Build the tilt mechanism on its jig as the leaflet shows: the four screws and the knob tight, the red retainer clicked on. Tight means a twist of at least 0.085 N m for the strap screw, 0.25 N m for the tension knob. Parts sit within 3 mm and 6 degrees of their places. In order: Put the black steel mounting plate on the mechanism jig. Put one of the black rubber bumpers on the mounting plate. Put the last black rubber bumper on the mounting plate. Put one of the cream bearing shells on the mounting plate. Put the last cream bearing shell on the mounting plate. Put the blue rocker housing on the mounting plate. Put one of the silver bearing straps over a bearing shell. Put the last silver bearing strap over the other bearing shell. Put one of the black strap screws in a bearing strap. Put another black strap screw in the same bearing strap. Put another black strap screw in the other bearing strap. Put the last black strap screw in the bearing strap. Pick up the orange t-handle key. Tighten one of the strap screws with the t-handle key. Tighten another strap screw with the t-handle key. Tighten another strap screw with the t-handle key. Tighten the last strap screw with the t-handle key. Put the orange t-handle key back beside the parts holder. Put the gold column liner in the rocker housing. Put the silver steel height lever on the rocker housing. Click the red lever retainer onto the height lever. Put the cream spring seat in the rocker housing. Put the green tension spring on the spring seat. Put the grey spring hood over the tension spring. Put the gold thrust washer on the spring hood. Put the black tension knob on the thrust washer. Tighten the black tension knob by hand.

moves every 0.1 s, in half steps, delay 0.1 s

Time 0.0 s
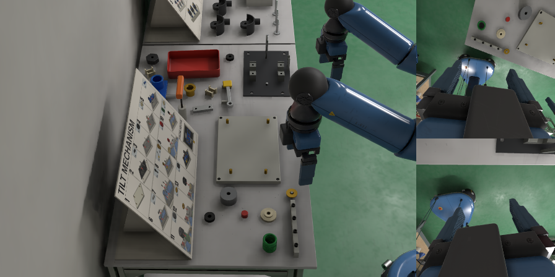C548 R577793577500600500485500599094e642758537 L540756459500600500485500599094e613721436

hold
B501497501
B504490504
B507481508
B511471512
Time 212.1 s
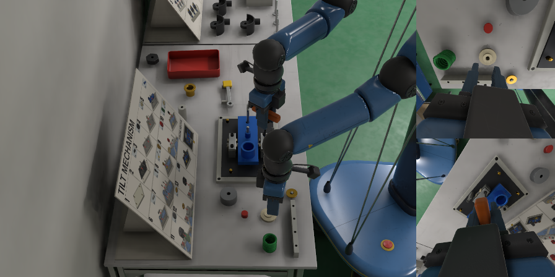C548 R527788523500600500422500437021e577735584 L529812471500600500523500597030e600731501

R500502500500608500500
R500502500500608500500
R500502500500608500500
R500502500500608502500
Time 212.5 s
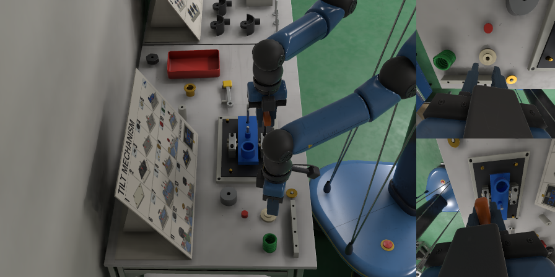C548 R527788523500600500400500505021e577735584 L529812471500600500523500597030e600731501

R500502500500608502500
R500502500500608500500
R500502500500608500500
R500502500500608500500
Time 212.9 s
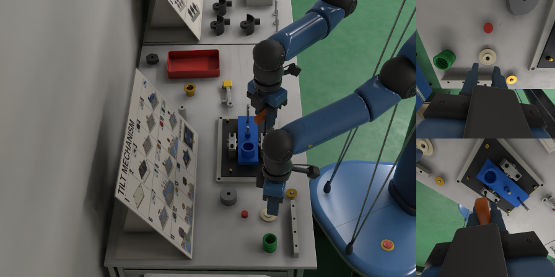C548 R527788522500600501445500583021e577735584 L529812471500600500523500597030e600731501

R500502500500608500500
R500502500500610502500
R500502500500610502500
R500502502500608502500
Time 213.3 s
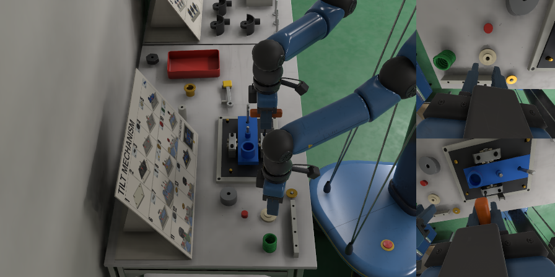C548 R527788522500600501525499597021e577735584 L529812471500600500523500597030e600731501

R500502502498600500500
R498502500500562500500
R500502500500522500500
hold
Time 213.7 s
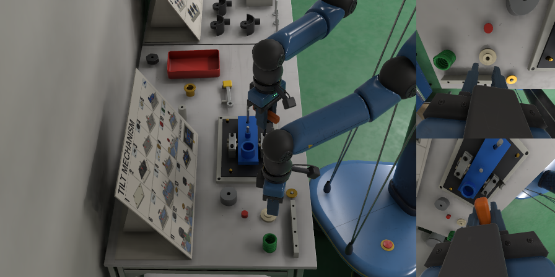C548 R527788522501600500574499568021e577735584 L529812471500600500523500597030e600731501

hold
R500500500500486500500
R500496500500470500500
R500482500500476500500
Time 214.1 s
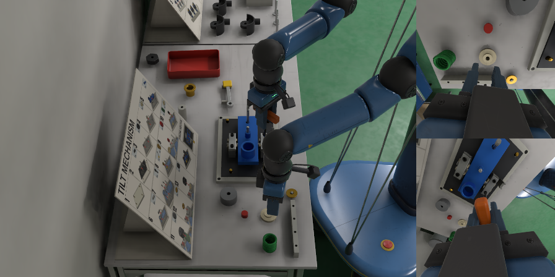C548 R527788523500600500569500572021e577736584 L529812471500600500523500597030e600731501

R500466500500488500500
R500462502502480500500
R502468502502462500500
R502480502500434500500
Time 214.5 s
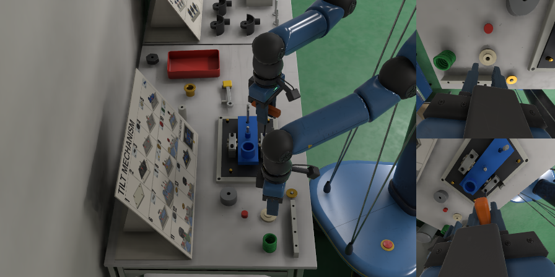C548 R527781523500600500555500583021e577735583 L529812471500600500523500597030e600731501

R500492506500412500500
R500500508500402500500
R500500508500398500500
R502500510500398500500
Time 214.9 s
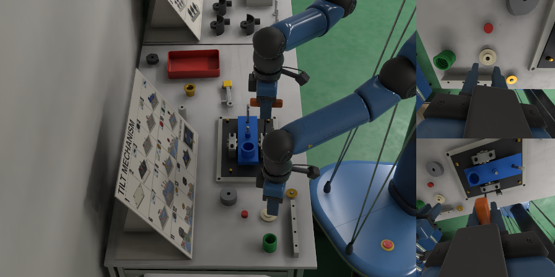C548 R527780524500600500501500600021e577735584 L529812471500600500523500597030e600731501

R501500512500398500500
R501498514500396500500
R501498516500396500500
R501500516502396500500
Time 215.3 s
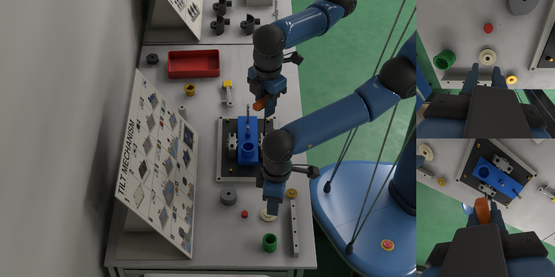C548 R527780527500600500422500563021e578737587 L529812471500600500523500597030e600731501

R499500516502396500500
R499500516500398500500
R501498514500398500500
R501498512500396500500
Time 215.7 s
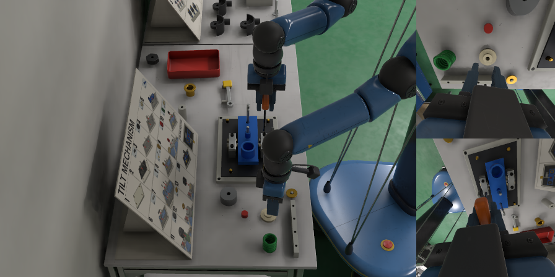C548 R527780530500600500401500489021e579738589 L529812471500600500523500597030e600731501

R502500510500396500500
R502500508500398500500
R500500506500400500500
R500504506500412500500
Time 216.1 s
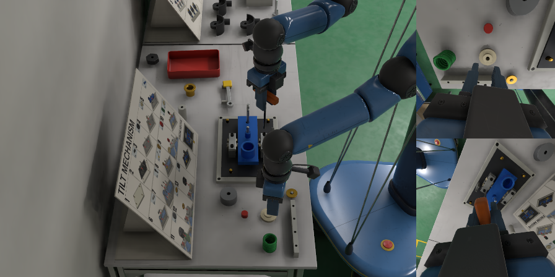C548 R527780532500600500431500428021e579739590 L529812471500600500523500597030e600731501

R500510504500430500500
R500518502500456500500
R500524502500480500500
R500518500500492500500
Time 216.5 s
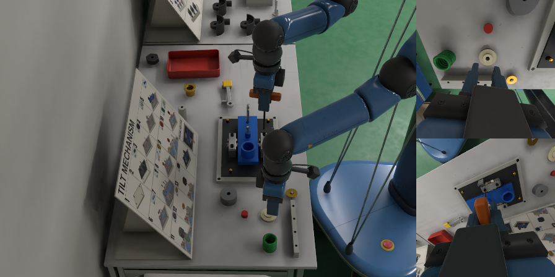C548 R527783533500600500479500402021e580739591 L529812471500600500523500597030e600731501

R502508500
hold
hold
hold
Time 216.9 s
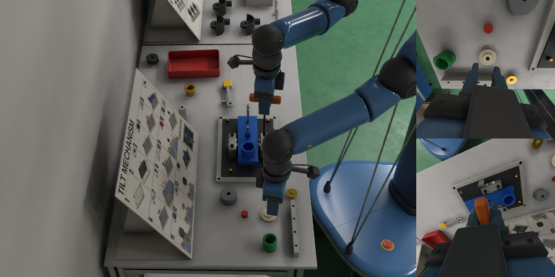C548 R527785533500600500481500402021e580740591 L529812471500600500523500597030e600731501

R502502502
R502506502
R502510500
R502510500500508500500
R500506500500546500500
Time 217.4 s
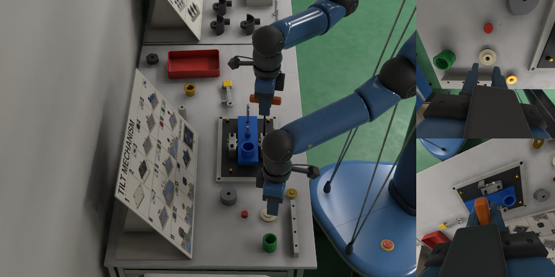C548 R527787533500600500480500402021e581740591 L529812471500600500523500597030e600731501

R500502500500588500500
R500502500500606500500
R500502500500608500500
R500502500500608500500
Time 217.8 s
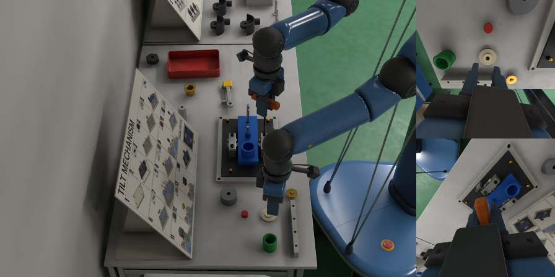C548 R527787533500600500424500435021e580740591 L529812471500600500523500597030e600731501

R500502500500610500500
R500502500500610500500
R500502500500608500500
R500502500500608500500
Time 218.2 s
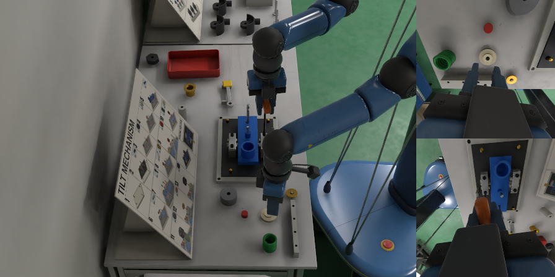C548 R527787533500600500401500513021e580740591 L529812471500600500523500597030e600731501

R500502500500610500500
R500502500500610500500
R500502500500608500500
R500502500500608500500
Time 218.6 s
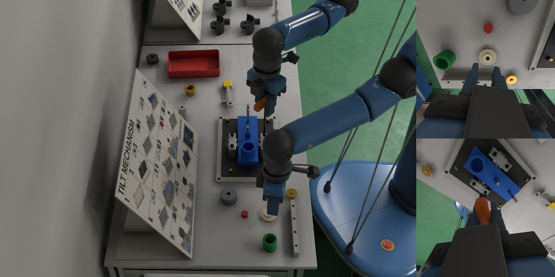C548 R527787533500600500443500582021e580740591 L529812471500600500523500597030e600731501

R500502500500610500500
R500502500500610500500
R500502500500608502500
R500502500500610502500
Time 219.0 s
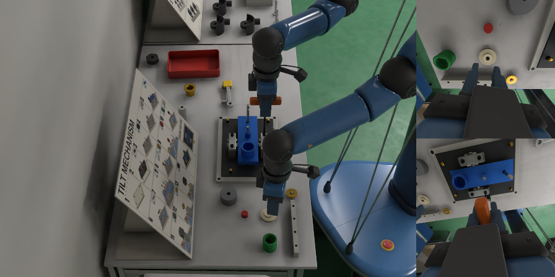C548 R527787533500600500513500599021e580740591 L529812471500600500523500597030e600731501

R500502500500610500500
R500502500500608500500
R500502500500608500500
R500502500500608502500
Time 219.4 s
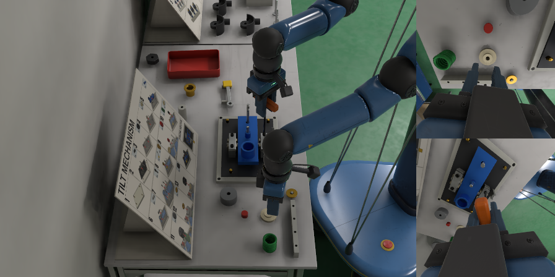C548 R527787533500600500588499548021e580740591 L529812471500600500523500597030e600731501

R500502500500610502500
R500502502500610500500
R500500502500600500500
R500494500500562500500
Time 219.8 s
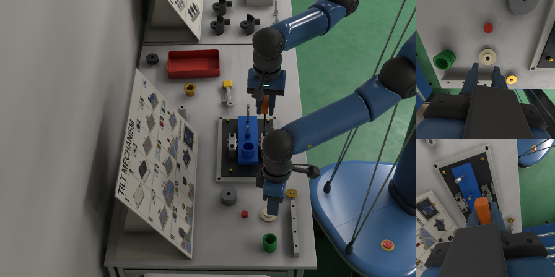C548 R527787533500600500595500467021e580740591 L529812471500600500523500597030e600731501

R500488500500514500500
R500488500500454500500
R502494500500406500500
R502498500500388500500
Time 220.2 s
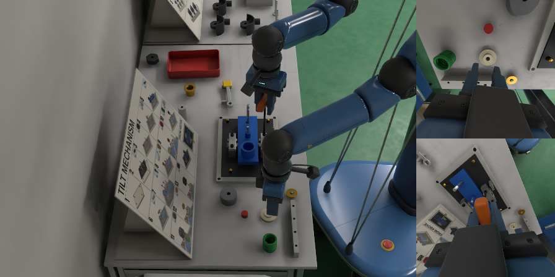C548 R527786533500600500597500475021e580740591 L529812471500600500523500597030e600731501

R500498500500384500500
R500500500500384500500
R500500500500384500500
R500500502500384500500
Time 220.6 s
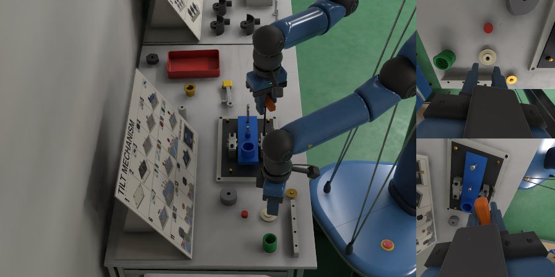C548 R527786533500600500580500560021e580740591 L529812471500600500523500597030e600731501

R502498502500384500500
R502498500500386500500
R500500500500386500500
R500500500500384498500
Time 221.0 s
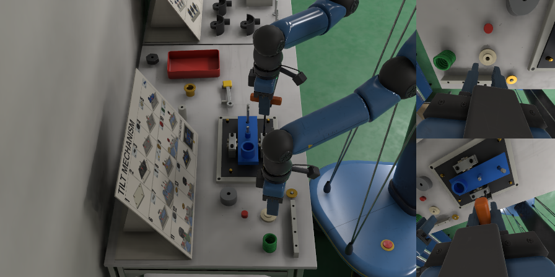C548 R527786533500600500505500600021e581740591 L529812471500600500523500597030e600731501

R500498500500384498500
R500498500500384500500
R500500500500384500500
R502500500500384500500
